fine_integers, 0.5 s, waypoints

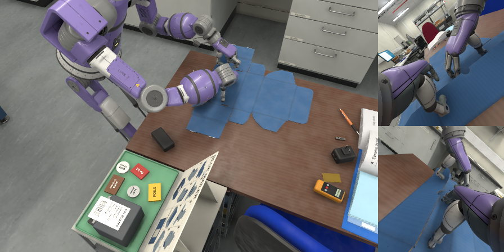R 460 144 755, 1 3 -100, -12 99 3, 96, tips 14 -13 123, 21 105 124, 2 108 125, -13 107 121. L 426 252 781, 17 -1 -98, -98 4 -17, 26, tips 16 -18 106, 16 -76 108, 6 -43 75, -10 -41 66. Base. Camera 768 -765 1771, -29 52 -80, 90 44 -4
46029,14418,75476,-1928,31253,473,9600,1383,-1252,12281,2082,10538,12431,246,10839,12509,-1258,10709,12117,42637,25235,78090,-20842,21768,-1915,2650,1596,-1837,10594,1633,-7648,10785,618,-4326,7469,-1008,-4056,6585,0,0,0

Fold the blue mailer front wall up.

45928,14292,74897,-1974,31330,317,8937,1676,-1045,12383,2078,10551,12453,574,10323,12608,-1255,10726,12113,39188,24826,79770,-20682,21603,-2228,2677,1571,-1766,10690,1629,-7659,10789,619,-4327,7479,-1007,-4057,6577,12,15,2
